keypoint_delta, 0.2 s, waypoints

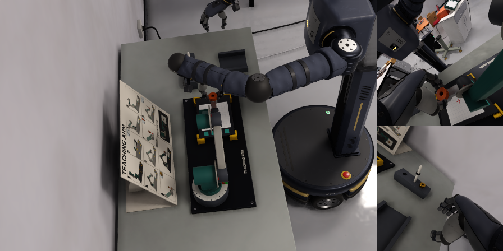R -58 1495 1573, 0 100 -1, -100 0 -7, 52, tips 15 13 124, 21 80 126, 4 80 125, -12 81 122, -28 82 109. L -79 1452 1158, 0 100 1, -99 0 -13, 26, tips 15 -27 124, 24 -68 126, 7 -68 125, -10 -43 56, -22 -42 51. Base. Camera 1625, -9 81 57, 99 12 0

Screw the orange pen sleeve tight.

R500500500495499499504499500t501499500i500499500m500499500r500500500l500500500 L499500501516500500487500492t500488497i498508498m500508497r500500500l501501501 B500500500
